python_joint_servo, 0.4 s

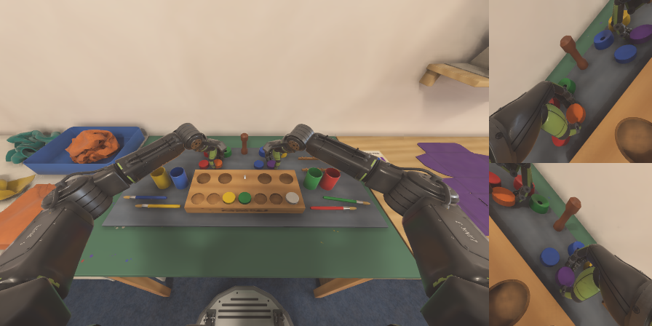R joints 70 33 -75 83 55 -60 33, 605 -121 34, -2 0 -100, 94 34 -2, 37, tips 15 18 125, 25 71 126, 6 69 125, -10 42 56, -22 42 51. L joints 67 31 -69 82 53 -63 29, 610 119 35, -1 0 -100, -94 35 1, 37, tips 15 -19 124, 24 -71 126, 6 -70 125, -10 -42 56, -22 -42 51. Torso joints 361. Base. Head 0 45. Camera 105 0 532, 71 0 -71, 0 -100 0
right.servo_j([1.224, 0.578, -1.310, 1.456, 0.960, -1.044, 0.568])
right.gripper.move(0.037)
right.move_thumb(0.015, 0.018, 0.125)
right.move_index(0.025, 0.071, 0.126)
right.move_middle(0.006, 0.069, 0.125)
right.move_ring(-0.010, 0.042, 0.056)
right.move_little(-0.022, 0.042, 0.051)
left.servo_j([1.162, 0.545, -1.199, 1.430, 0.917, -1.091, 0.502])
left.gripper.move(0.037)
left.move_thumb(0.015, -0.019, 0.124)
left.move_index(0.024, -0.071, 0.126)
left.move_middle(0.006, -0.070, 0.125)
left.move_ring(-0.010, -0.042, 0.056)
left.move_little(-0.022, -0.042, 0.051)
torso.move(0.361)
base.move(0.000, 0.000, 0.000)
head.move(0.000, 0.785)

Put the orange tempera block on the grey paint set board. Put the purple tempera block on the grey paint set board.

right.servo_j([1.299, 0.697, -1.302, 1.691, 1.006, -1.162, 0.663])
right.gripper.move(0.072)
right.move_thumb(0.015, 0.004, 0.124)
right.move_index(0.024, 0.091, 0.126)
right.move_middle(0.006, 0.090, 0.125)
right.move_ring(-0.010, 0.040, 0.062)
right.move_little(-0.021, 0.040, 0.056)
left.servo_j([1.227, 0.605, -1.191, 1.659, 0.933, -1.242, 0.640])
left.gripper.move(0.072)
left.move_thumb(0.015, -0.004, 0.124)
left.move_index(0.023, -0.091, 0.126)
left.move_middle(0.006, -0.090, 0.125)
left.move_ring(-0.010, -0.040, 0.062)
left.move_little(-0.022, -0.040, 0.056)
